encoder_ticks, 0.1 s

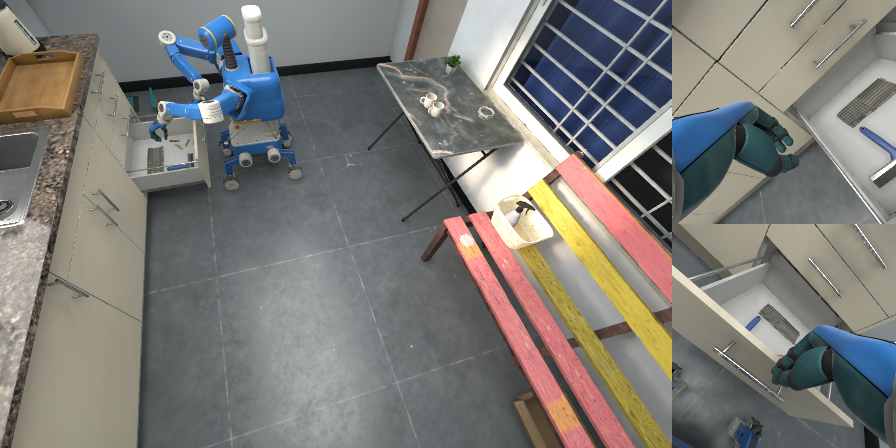R joints 102 38 -95 143 63 -83 131, 329 -10 321, -15 0 -99, 99 -1 -15, 0, tips 14 42 125, 22 51 126, 4 52 125. L joints 124 93 -125 128 71 -49 64, 518 277 422, 0 0 -100, -100 1 0, 15, tips 15 -32 124, 21 -62 125, 4 -62 126. Torso joints 161. Base. Camera 9 1825 1683, -20 -50 -84, -96 28 6
3208,2484,962,3681,2765,1099,3537,0,14,42,125,22,51,126,4,52,125,3456,3108,626,3503,2861,1490,2781,15,15,-32,124,21,-62,125,4,-62,126,161,0,0,2048

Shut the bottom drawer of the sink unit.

3208,2457,952,3686,2756,1092,3570,0,15,47,123,21,48,125,4,52,125,3457,3109,627,3502,2863,1489,2779,15,15,-32,124,21,-62,125,4,-62,125,160,0,0,2048
